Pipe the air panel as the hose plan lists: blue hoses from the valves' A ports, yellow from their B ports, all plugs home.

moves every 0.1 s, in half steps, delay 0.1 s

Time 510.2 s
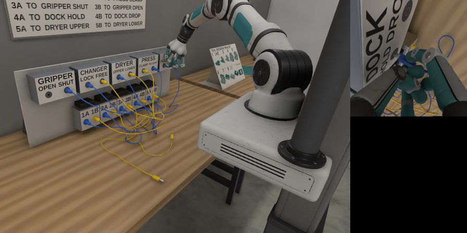C526 R500588587463592511527522406029t500529599i510493645m516522608r491507645l514504619e551503485

R482494509501514502500
R482496509502508499500
R487498506
R489500502
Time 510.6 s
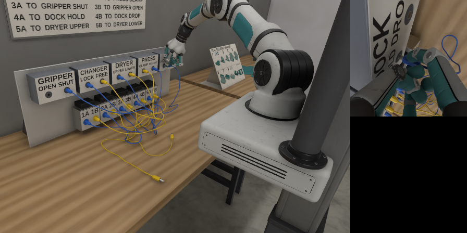C526 R498588589464592514521523405028t500529599i509493644m516522608r497509644l515505618e550505485

R495500499i484510488r510486489l502501498
R499500494i485512488r511487489l502500498
R505502490i488509489r510488488l502500496
Rl503500495
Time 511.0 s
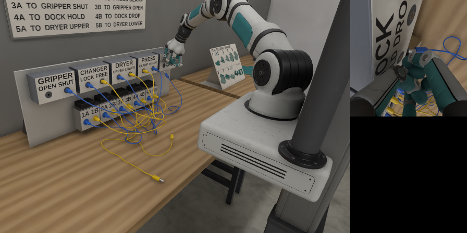C526 R498588588464592514521523405026t500529598i496496635m516522608r504505640l515505618e550504485

Rt500499502i497506496l502500496
Rl501500499
hold
hold
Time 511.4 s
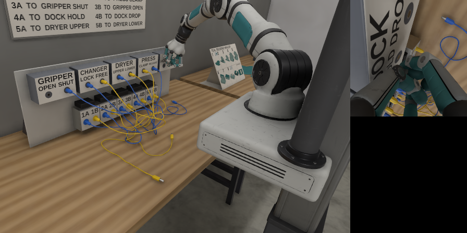C526 R498588588464592514521523405026t500529598i494496634m516522608r505504638l515505617e550503485

hold
hold
Ri521499513r485509509
hold
Ri520499512
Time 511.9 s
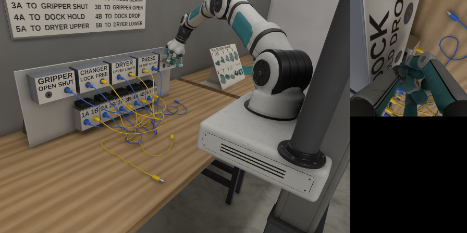C526 R499588588464592514521523405029t500529598i506496642m516522608r496510644l515505619e550503485

hold
hold
hold
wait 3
R521494480
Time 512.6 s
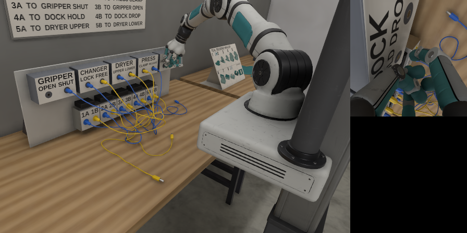C526 R499588588464592514521523405032t500529598i515495647m516522608r490513647l515505619e550503485

R544488464500502500500
R565480449499504503500
R579486441499508503500
R578514451503514505500
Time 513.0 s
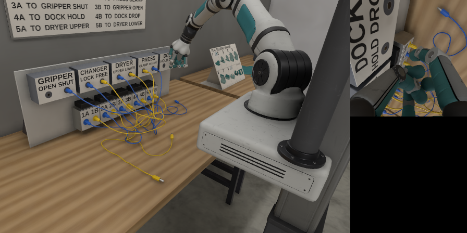C526 R512586578463592516518523404032t500529598i515495647m516522608r490513647l515505619e557488477

R568548469509516507500
R543580498512514504500
R520596521514512503500
R507604531513510499500
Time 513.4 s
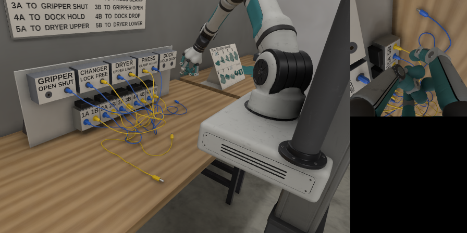C526 R521599576462589526507530405032t500528599i515495647m516522608r490513647l515505618e561488478

R504602530514508496500
R503600524511508496500
R504596519510508497500
R502576511508504498500
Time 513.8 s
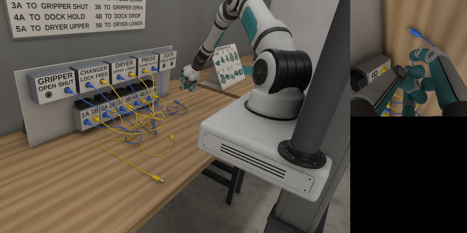C526 R522622583466587535502538408032t500529598i515495647m516522608r490513647l515505619e559502486

R499554503503502498500
R497526499
R499506498502500499500
hold
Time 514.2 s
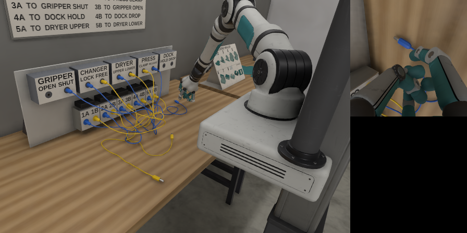C526 R523632584467587537501540408032t500528599i515495647m516522608r490513647l515505618e558507488

hold
R490508511500502500500
R481518523500504500500
R478526525500506500500
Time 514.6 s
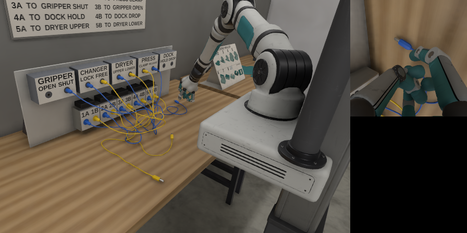C526 R521634586468587538500540408032t500529598i515495647m516522608r490513647l515505619e556511489

R480526526501506502500
R485524518
R492522510502502499500
R496520505
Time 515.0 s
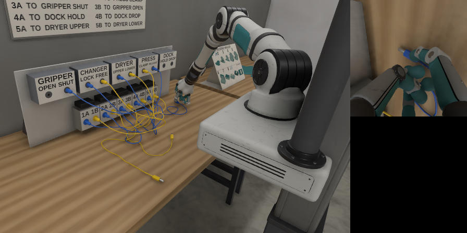C526 R517640591469587539497540408032t500529598i515495647m516522608r490513647l515505619e554520491

R497518502
hold
R501502497r500501500
Ri502500501r500502500
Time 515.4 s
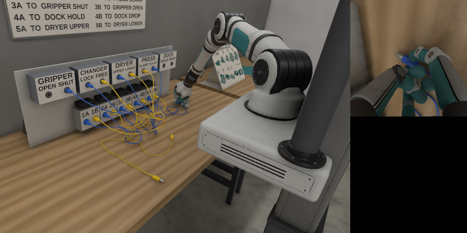C526 R517643592469587539497541409032t500529598i514495646m516522608r490512647l515505619e554522492

Ri503500501r501503500
Ri491504498r508493498
Ri484506491r511487492
Rr510488492
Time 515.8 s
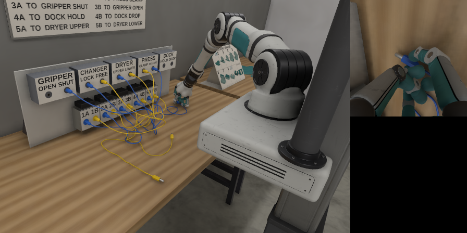C526 R517643592469587539497541409030t500529598i512495647m516522608r492510646l515505619e554522492

Ri487507491r510491492
hold
Ri489509492r511493493
hold
hold
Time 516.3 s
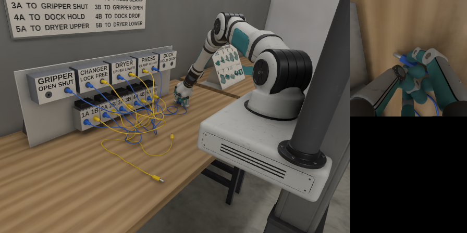C526 R517643592469587539497541409030t500529598i511494646m516522608r491509646l515505619e554522492

hold
hold
Ri482508487r513485487
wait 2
Ri483510488r514487488
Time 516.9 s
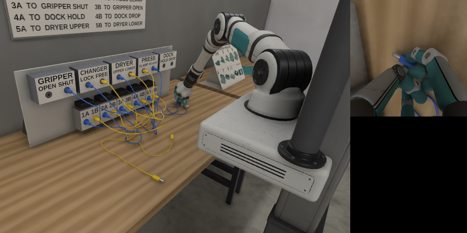C526 R517643592469587539497540409030t500528598i509493645m516522608r490507645l515505618e554523492

Rr515488488
hold
Ri484510488
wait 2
R501496497
R501494497
R501492497
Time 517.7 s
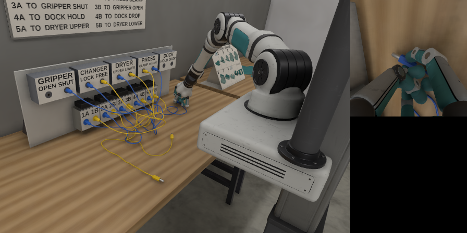C526 R517643592469587539497541409030t500529598i509493645m516522608r490507645l515505619e554522492

R501486497
R501466497
R501444497
R500426493499498503500
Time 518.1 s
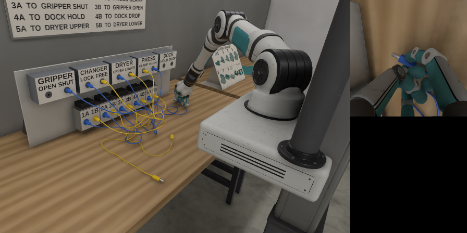C526 R517638592469587540497541409030t500529598i509493645m516522608r490507645l515505619e554517491

R501422490
R500448493500498500500
hold
hold
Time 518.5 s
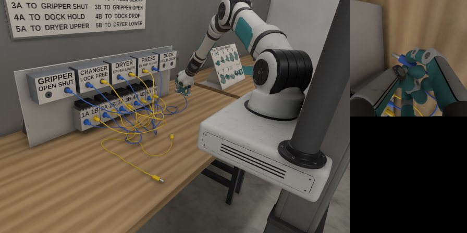C526 R517626591468586539498541409030t500529598i509493645m516522608r490507645l515505619e555509488

R502498499
hold
hold
hold
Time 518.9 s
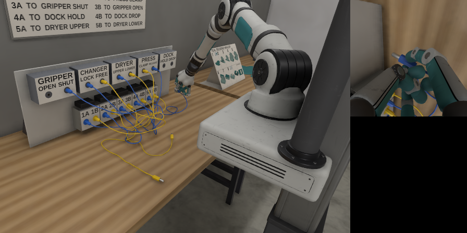C526 R517626591468586539498540409030t500529598i509493645m516522608r490507645l515505619e555509488

R501496497
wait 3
R502468487498498501500
R503436477497494502500
R505414466495492503500
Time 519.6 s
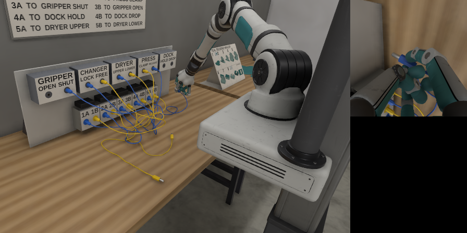C526 R517621590467587538499540408029t500528599i509493645m516522608r490507645l515505618e556503486

R506410456490490503500
R506406452490490503500
R503408451493488504500
R492410460493486504500
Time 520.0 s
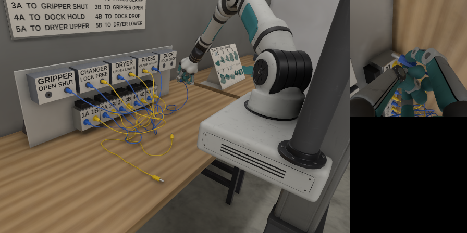C526 R518602580462587531505535406030t500529598i509493645m516522608r490507645l515505619e559487478

R477418474493482504500
R454446505499480505500
R436478534503482505500
R441500538
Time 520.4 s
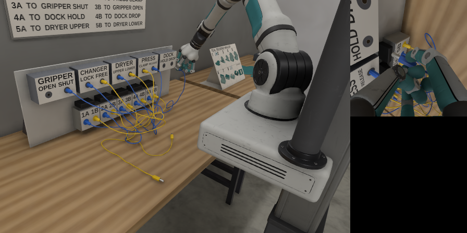C526 R511588578456587524516533407030t500529598i509493645m516522608r490507645l515505619e557487477

R460502526
R481498511
R497496502
hold
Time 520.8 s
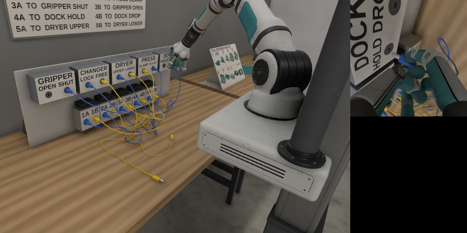C526 R503588584455586523518534408030t500529598i509493645m516522608r490507645l515505619e555492480

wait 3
R501498497
hold
R499498498
hold
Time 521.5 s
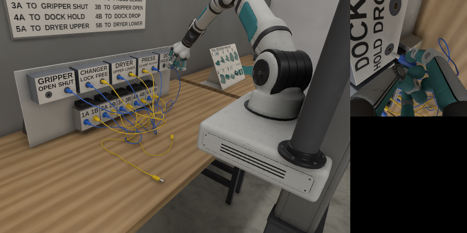C526 R503588584455586523518534408029t500528599i509493645m516522608r490507645l515505618e555492480

R501498497
hold
R499498498499498498500
R496498500496498493500
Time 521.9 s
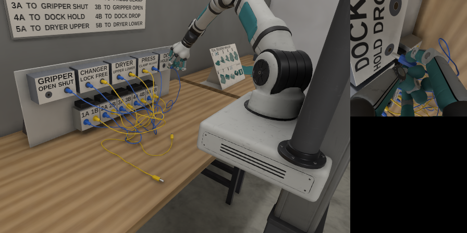C526 R503589584455586523518534408030t500529598i509493645m516522608r490507645l515505619e555492480

R495498503492498491500
R497496502492498491500
R498498501495500491500
R498496501496500493500
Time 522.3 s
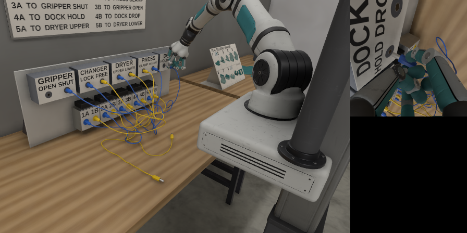C526 R502589585461590517521527406029t500528599i509493645m516522608r490507645l515505618e553496482

R497496499496500493500
R497496499496500493500
R494496501497498495500
R490498503
